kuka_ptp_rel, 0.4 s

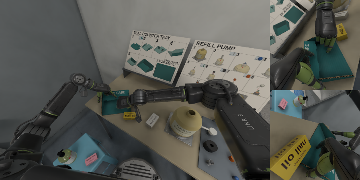R joints 87 8 -110 95 55 -35 -7, 451 130 819, 53 2 -85, -21 97 -10, 54, tips 13 0 125, 11 94 125, 7 43 73, -10 40 65, -21 39 59. L joints 31 47 -19 99 79 -81 -36, 471 257 854, 0 -4 -100, -50 86 -3, 72, tips 15 13 123, 18 -105 124, 6 -43 74, -10 -41 66, -22 -39 59. Torso joints 370. Base. Head 8 45. Camera 98 11 1341, 70 10 -71, 14 -99 0

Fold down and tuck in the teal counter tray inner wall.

R: PTP_REL {A1 0.01, A2 -0.03, A3 -0.02, A4 -0.07, A5 0.08, A6 0.04, A7 -0.06}
R: GRIP(35.5)
R: SET_thumb({thumb_x 0.1, thumb_y -1.8, thumb_z -0.5})
R: SET_index({index_x -0.3, index_y 2.1, index_z 0.2})
R: SET_middle({middle_x 0.0, middle_y 0.1, middle_z -2.8})
R: SET_ring({ring_x 0.0, ring_y 0.0, ring_z -2.7})
R: SET_little({little_x 1.2, little_y 0.5, little_z -2.7})
L: PTP_REL {A1 4.85, A2 -1.63, A3 -3.16, A4 -5.68, A5 -0.82, A6 -4.20, A7 -0.18}
L: GRIP(71.3)
L: SET_thumb({thumb_x 0.1, thumb_y -0.9, thumb_z 0.0})
L: SET_index({index_x -1.7, index_y -1.5, index_z -0.6})
L: SET_little({little_x 0.1, little_y 0.0, little_z 1.1})
